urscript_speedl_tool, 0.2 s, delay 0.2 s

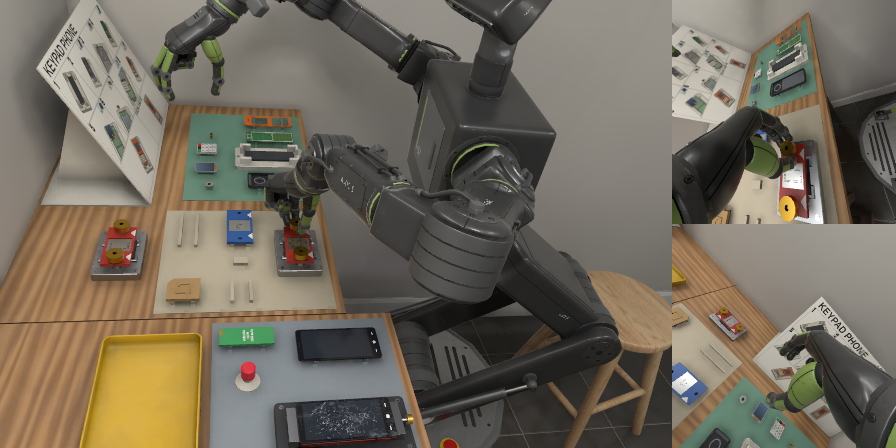R -198 435 925, 0 100 0, -92 0 -39, 62, tips 15 8 124, 24 85 125, 7 85 125, -10 41 66, -21 39 60. L 1 612 808, 0 100 -1, 52 0 -85, 19, tips 15 -28 125, 24 -63 126, 6 -61 126, -10 -40 66, -21 -39 59. Camera 656, 7 60 80, 99 -12 0

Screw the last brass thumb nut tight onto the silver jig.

speedl(in_tool([0.000, 0.000, 0.000, 0.00, 0.00, 0.00]), a=5) # right
rq_move(88) # right
set_thumb([0.000, 0.000, 0.000]) # right
set_index([0.000, 0.000, 0.000]) # right
set_middle([0.000, 0.000, 0.000]) # right
set_ring([0.000, 0.000, 0.000]) # right
set_little([0.000, 0.000, 0.000]) # right
speedl(in_tool([0.001, -0.002, 0.001, 0.00, 0.00, 1.30]), a=5) # left
rq_move(248) # left
set_thumb([-0.002, 0.006, 0.001]) # left
set_index([0.000, 0.000, 0.000]) # left
set_middle([0.000, 0.000, 0.000]) # left
set_ring([0.000, 0.000, -0.013]) # left
set_little([0.005, 0.000, -0.006]) # left
